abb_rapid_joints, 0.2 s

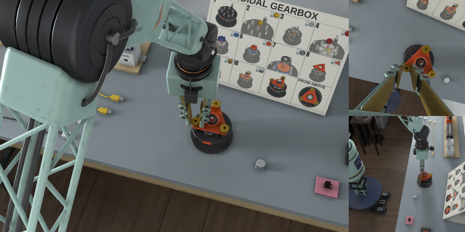R joints 11 39 106 0 35 162, 770 -143 126, 0 0 -100, 12 -99 0, 24. Torso joints 165. Camera 158 -328 1204, 48 19 -86, 29 -96 -6
MoveAbsJ [10.9,38.9,105.6,0.0,35.4,162.3], vmax, fine, tool0;
g_MoveTo 24.2;
Set_torso [164.8];

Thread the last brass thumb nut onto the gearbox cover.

MoveAbsJ [10.9,38.9,105.6,-0.1,35.3,168.0], vmax, fine, tool0;
g_MoveTo 34.5;
